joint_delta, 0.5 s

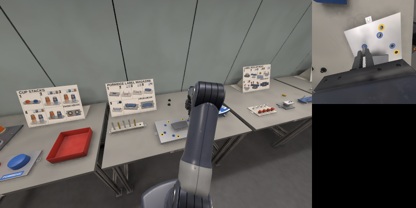R joints 29 47 67 -5 64 -116, 536 -283 959, 1 -10 -100, -100 1 -1, 11. Torso joints 516. Base. Head -14 39. Camera 25 131 1553, 75 -19 -63, -25 -97 0

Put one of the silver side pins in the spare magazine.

R498504502495493505521 B500500500
